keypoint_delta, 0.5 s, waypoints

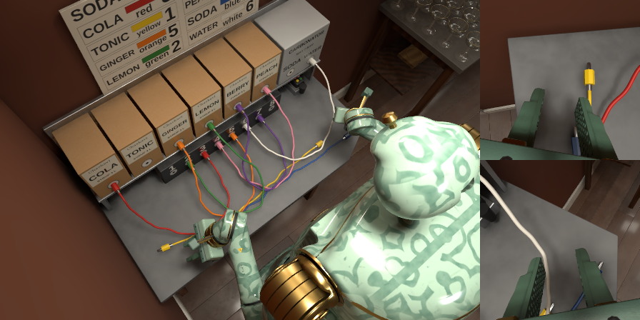R 386 1064 684, 11 77 63, 98 0 -17, 33. L -127 1106 223, -62 77 -17, -27 0 96, 34. Base. Camera 1212, 2 90 43, 100 -2 0

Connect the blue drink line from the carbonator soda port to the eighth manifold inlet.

R493538480540500502532500477 L480561527499500482509500486 B500500500
